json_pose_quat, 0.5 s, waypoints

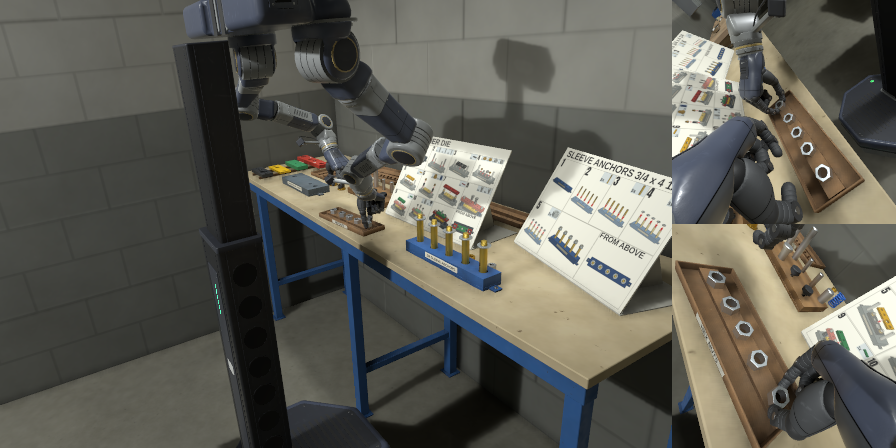R 383 171 28, 0 0 -100, 78 62 0, 11, tips 15 28 124, 15 63 125, 6 44 69, -10 40 61, -21 39 55. L 384 370 101, 0 0 -100, 0 100 0, 19, tips 17 -23 107, 17 -71 108, 6 -43 74, -10 -40 66, -21 -39 59. Base. Camera -389 -1099 595, 43 83 -35, 87 -48 -8
{"right": {"position": [0.383, 0.171, 0.028], "rotation": [0.002, 0.436, 0.900, -0.001], "gripper": 0.011, "thumb": [0.015, 0.028, 0.124], "index": [0.015, 0.063, 0.125], "middle": [0.006, 0.044, 0.069], "ring": [-0.010, 0.040, 0.061], "little": [-0.021, 0.039, 0.055]}, "left": {"position": [0.384, 0.370, 0.101], "rotation": [0.000, 0.002, -1.000, -0.001], "gripper": 0.019, "thumb": [0.017, -0.023, 0.107], "index": [0.017, -0.071, 0.108], "middle": [0.006, -0.043, 0.074], "ring": [-0.010, -0.040, 0.066], "little": [-0.021, -0.039, 0.059]}, "base": [0.000, 0.000, 0.000]}

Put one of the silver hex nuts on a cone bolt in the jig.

{"right": {"position": [0.384, 0.171, 0.044], "rotation": [0.001, 0.436, 0.900, -0.001], "gripper": 0.000, "thumb": [0.016, 0.034, 0.123], "index": [0.016, 0.057, 0.124], "middle": [0.007, 0.045, 0.065], "ring": [-0.010, 0.042, 0.058], "little": [-0.021, 0.040, 0.053]}, "left": {"index": [0.016, -0.071, 0.107], "middle": [0.006, -0.043, 0.073], "ring": [-0.010, -0.040, 0.065]}}
